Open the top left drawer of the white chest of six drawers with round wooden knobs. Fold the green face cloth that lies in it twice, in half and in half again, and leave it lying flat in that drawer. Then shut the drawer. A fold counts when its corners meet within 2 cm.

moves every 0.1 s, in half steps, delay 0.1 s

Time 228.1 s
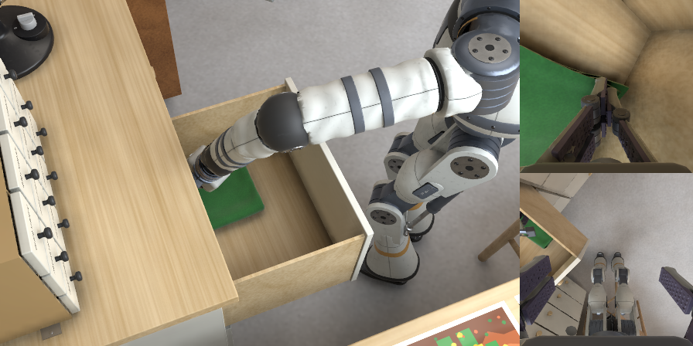C558 R511692481500600500539500592120e564637523 L465785421463588528430453554000e515676383

L478500510
L486504506
L494506502
L498506502
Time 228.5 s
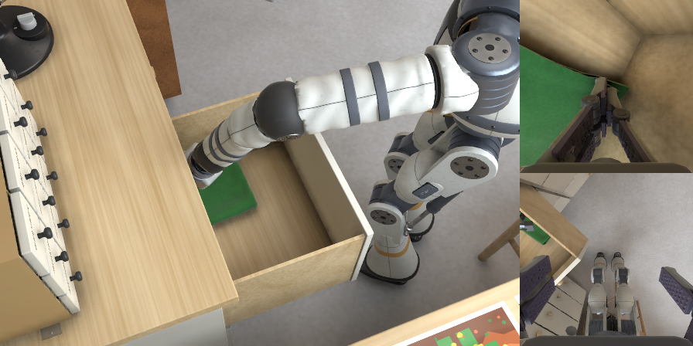C558 R511692481500600500539500592120e564637523 L461785423463588528430453554000e514676388

L498506502
hold
hold
hold
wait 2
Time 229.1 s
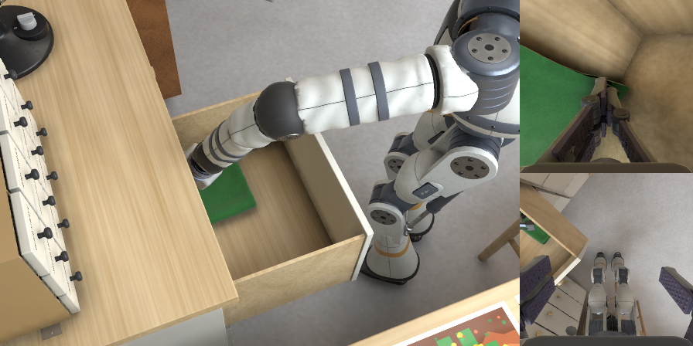C558 R511692481500600500539500592120e564637523 L461786423463588528430453554000e514677389

L504476498500500502500
L514450496498500504514
L532434498492508500512
L552438501486516494527
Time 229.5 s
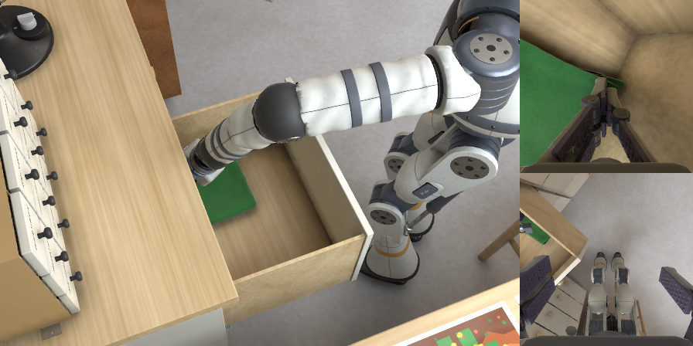C558 R511692481500600500539500592120e564637523 L463779422461588527431453555000e514673385

L562450501480522488500
L566460499478524482540
L564466497478526478500
L562468497478526476540
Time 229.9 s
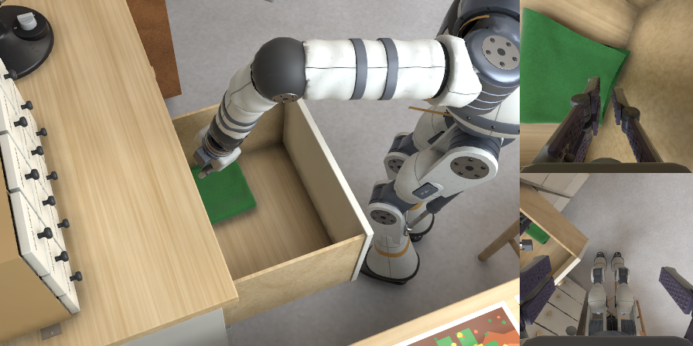C558 R511692481500600500539500592120e564637523 L476769423473594521437466570023e513656390

L562468499480526476500
L562466499480526476513
L564466499482526476500
L564468499482526476514
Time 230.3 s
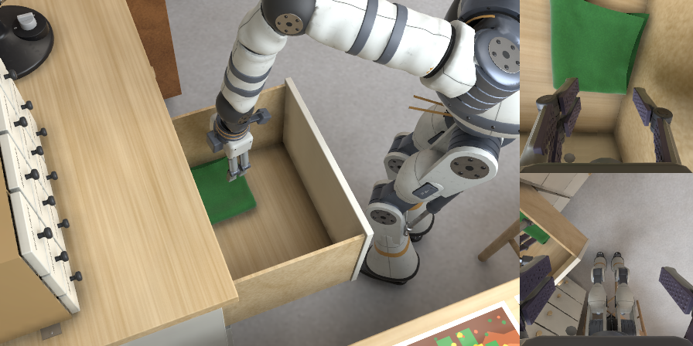C558 R511692481500600500539500592120e564637523 L488762423491599513448485584069e516643410

L560470501484524478500
L550474501488522480500
L532486498492514486500
hold
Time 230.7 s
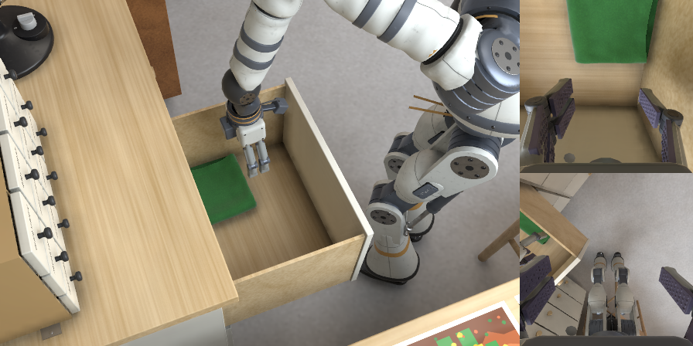C558 R511692481500600500539500592120e564637523 L499757423506600504460499592080e522637424

hold
L500500500
hold
L490508500500500502460
L470522500498500504460
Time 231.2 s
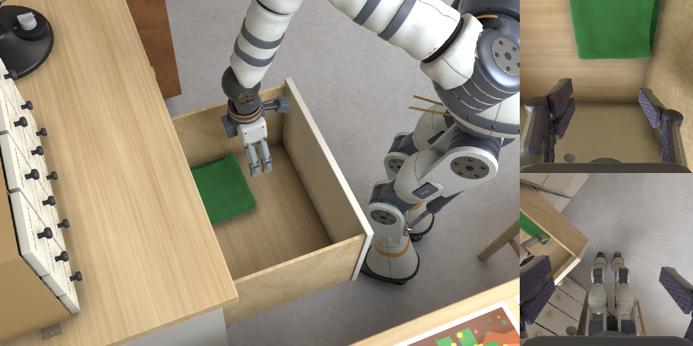C558 R511692481500600500539500592120e564637523 L500756423508600503462500592080e523637426

L450538497498500506460
L440548497496500510460
L430554497496500512460
L424558497496500512461
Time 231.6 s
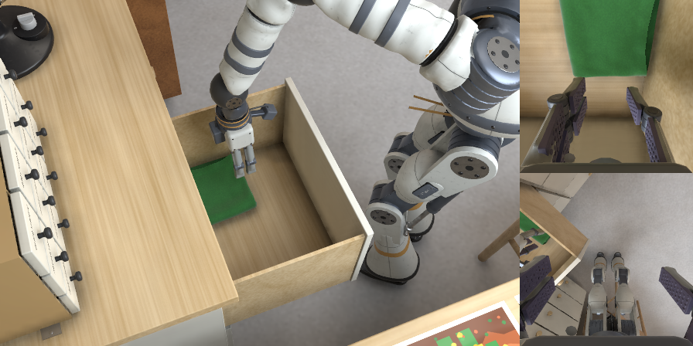C558 R511692481500600500539500592120e564637523 L492763422504600501462501592040e520646427

L426558497496500512500
L432556497496500512500
L446552499498500512500
L466552500
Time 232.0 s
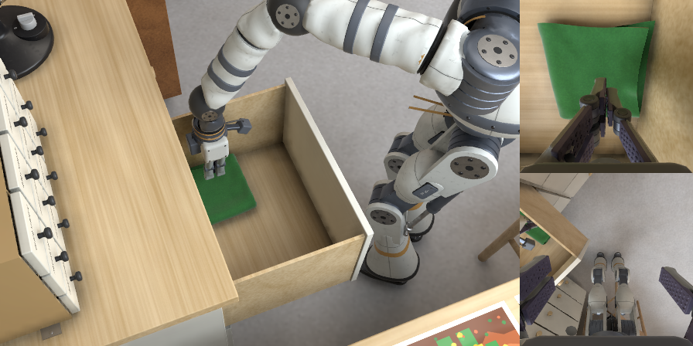C558 R511692481499600500539500592120e564637523 L477775421498600498462501592000e518663427

L482548498
L492540498
L504526498
L518512498
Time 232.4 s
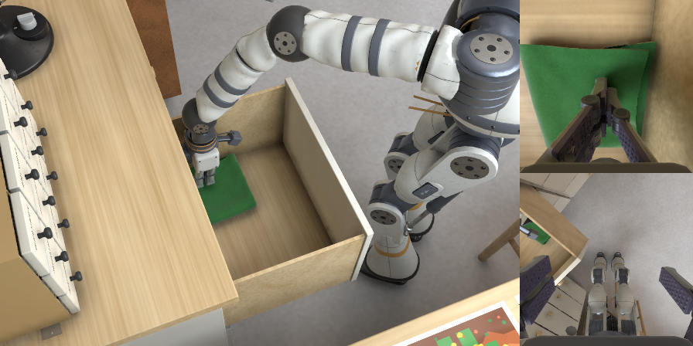C558 R511692481500600500539500592120e564637523 L472784421495600497462501592000e518674425

L532504494500500500500e502482508
L544502493502500496500e500478506
L550502491e498474500
L554504491502500494500e494474494
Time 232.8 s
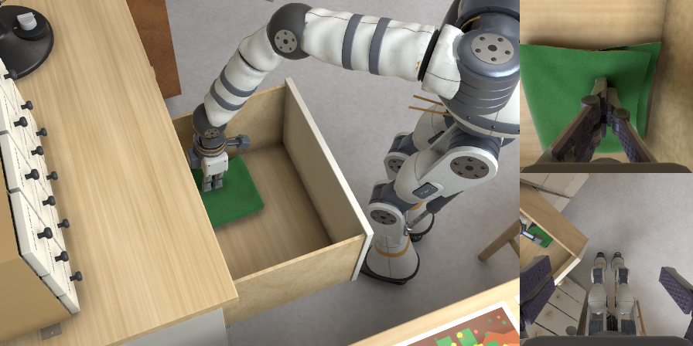C558 R511692481500600500539500592120e564637523 L478786420495600498462500592000e518672426

L552502493e494476490
L552502493502500494500
L544500495
L536502494500500494500
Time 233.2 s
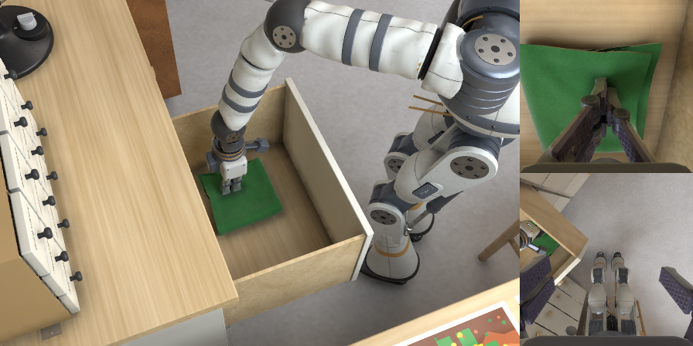C558 R511692481500600500539500592120e564637523 L488786419497600499462500592000e517666424

L522490496500500496500
L510470498
L490458502
L466462508
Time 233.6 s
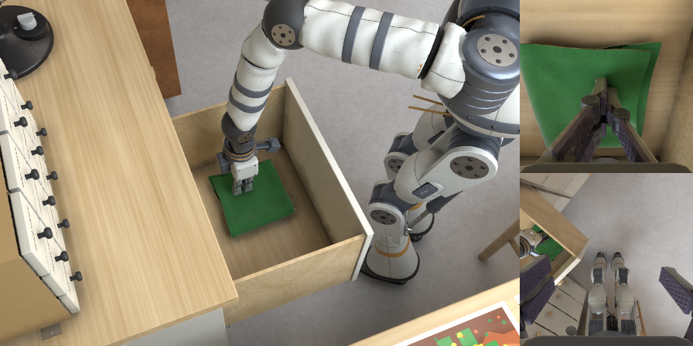C558 R511692481500600500539500592120e564637523 L494783418499600500462500592000e516662422

L446474511
L434490515
L440512513
L452534511
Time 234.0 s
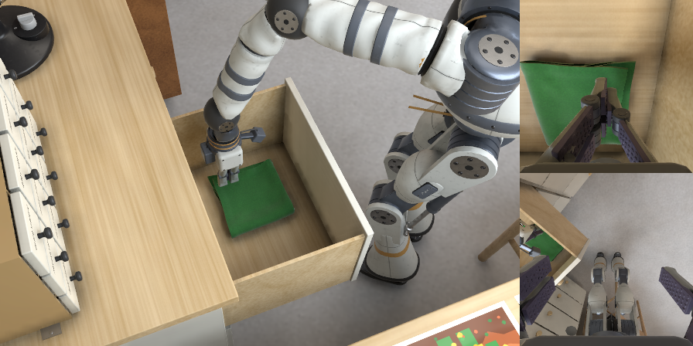C558 R511692481500600500539500592120e564637523 L484778420500600500462500592000e518661426

L470542508
L484540506
L492528502
hold
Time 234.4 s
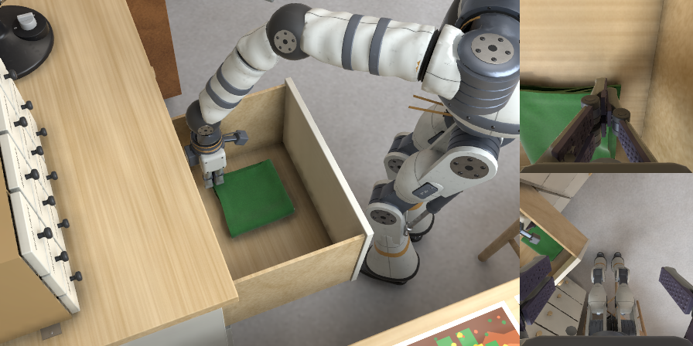C558 R511692481500600500539500592120e564637523 L477785422501600499462501593000e518674425

hold
hold
L500472500
L502438500500500500514
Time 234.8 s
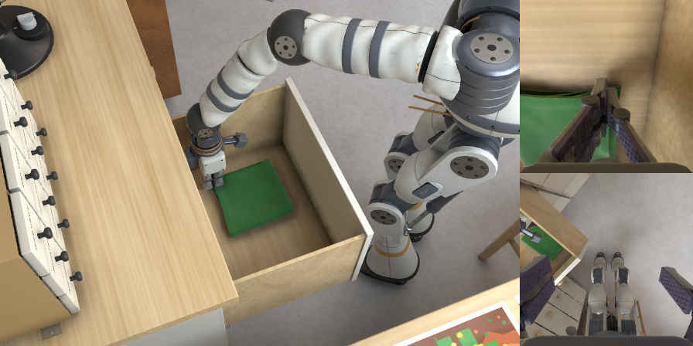C558 R511692481500600500539500592120e564637523 L477786422500600500462500592000e518675425

L514414500502500498512
L532408500502500494532
L548408501502500490500
L558412501504500486540e520408508
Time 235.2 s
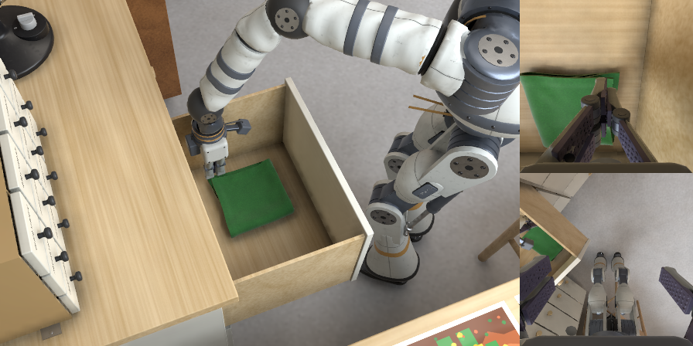C558 R511692481500600500539500592120e564637523 L480771422500600501462499592000e518658426

L564416503504500486539e524412506
L564416503504500486540e528416502
L566418501504500484540
L566416501504500484540
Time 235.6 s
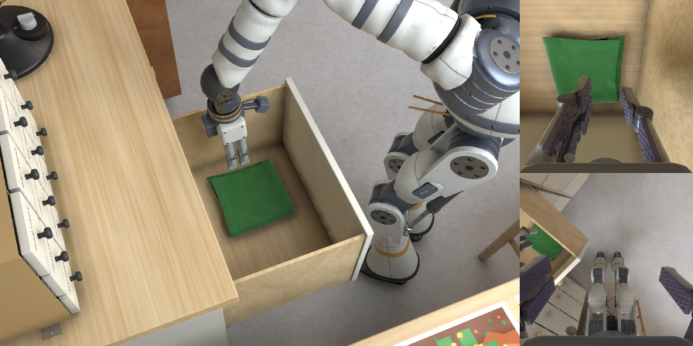C558 R511692481500600500539500592120e564637523 L492754422507600504462499592050e523639427

L566418501504500484500
L562422501504500486524
L550434501504500488500
L540450501502502490500
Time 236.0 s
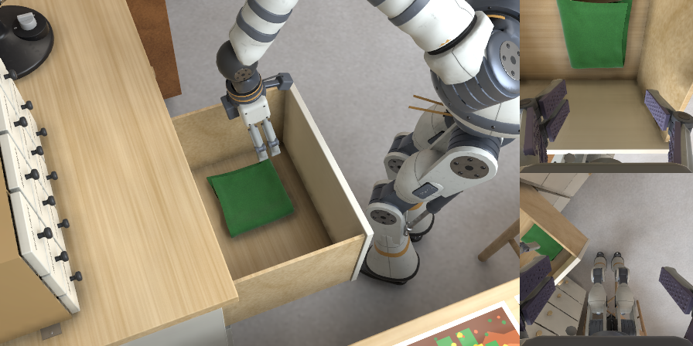C558 R511692481500600500539500592120e564637523 L505737423516599507461499592100e531623425

L524472500
L510490500500500496500
hold
hold
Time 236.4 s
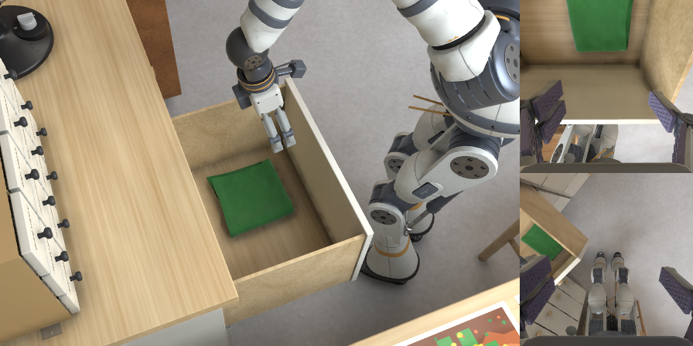C558 R511692481500600500539500592120e564637523 L510730423519598508462500592100e535618425

L522482510494500494460
L542470519490502490460
L534474516492502492460e522478500
Le489482448
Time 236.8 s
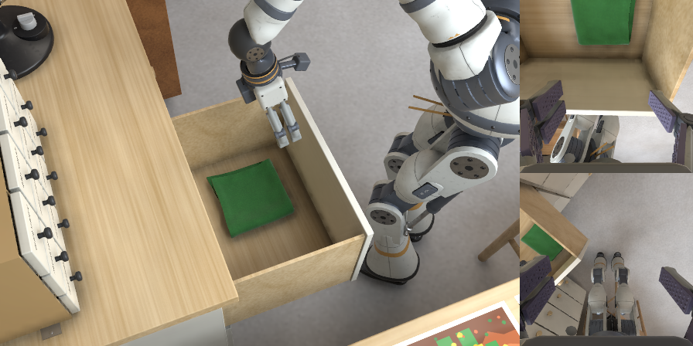C558 R511692481500600500539500592120e564637523 L514727424523597505462504592100e539616429

L502500500e473484418
L498500500500500500460e473488412
L500500502500500500460e473498416
L500500500500500500474e475504420
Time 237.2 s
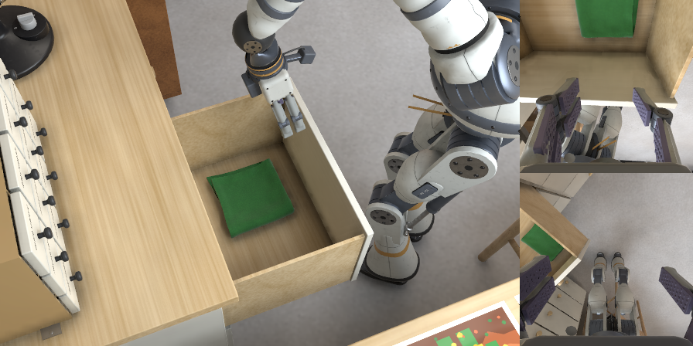C558 R511692481499600500539500592120e564637523 L516726425525597503462506592057e536613416

Le477510420
Le475520422
Le479522420
Le477534416
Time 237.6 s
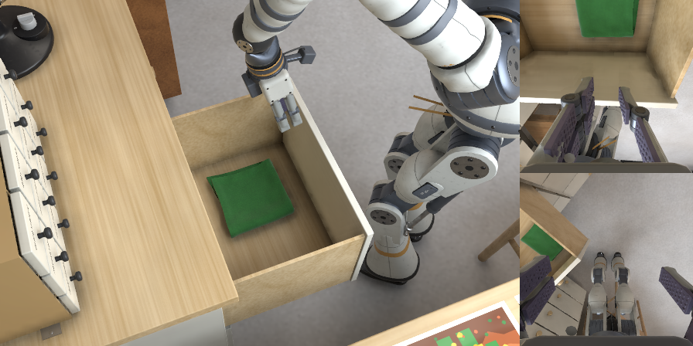C558 R511692481500600500539500592120e564637523 L516726425525597503463507592031e531614400

L500502500e477542416
Le477554418
L506500502498500500469e481552434
L530492514494500500500e492522476
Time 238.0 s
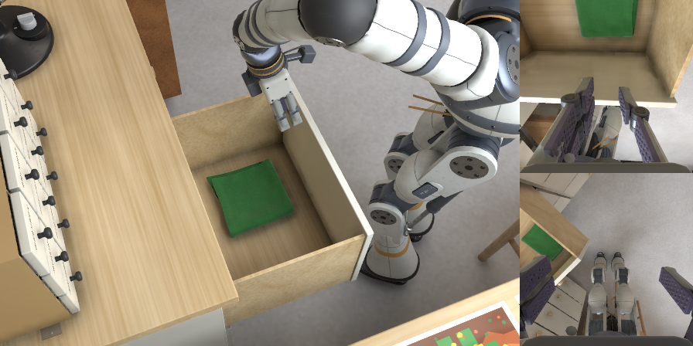C558 R511692481500600500539500592120e564637523 L516726425525597503463507592031e527623383

L558490527490502500500
L576496533488502504500
L578504533488502506500
L574516531486502510500
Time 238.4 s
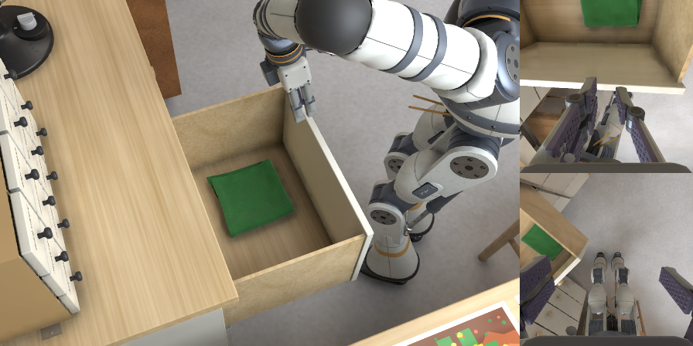C558 R511692481500600500539500592120e564637523 L525725430523597497463512592013e527622385

L564530527486502516500
L542554517486502522500e526484638
L518568506486502526500e534502650
L504566500490502524500e542514643
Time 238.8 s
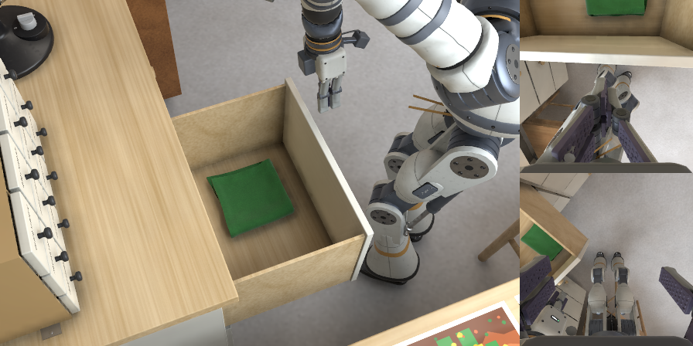C558 R511692481500600500539500592120e564637523 L538731435512598486463517591000e531616409

L498550498494502520500e545516615
L498526498e531510564
Le516502524
hold
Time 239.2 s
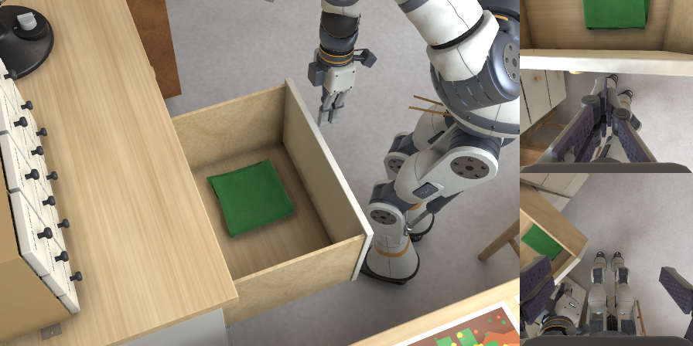C558 R511692481500600500539500592120e564637523 L538742435499598480461518590000e538619432

L502502500
hold
hold
L496500498
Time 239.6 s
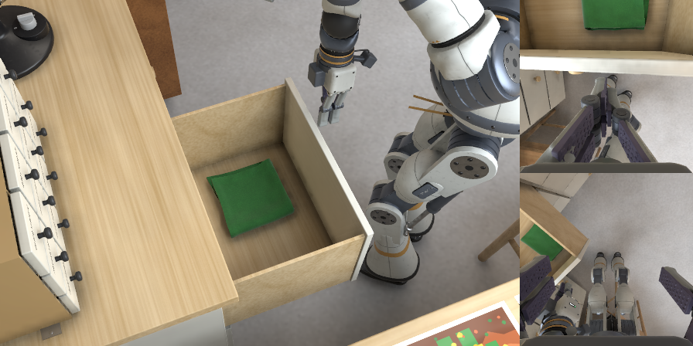C558 R511692481500600500539500592120e564637523 L538742435498598481461517591000e539619433

L488500494
L478500490500500502500
L468500488498500504500
L458500483498500506500
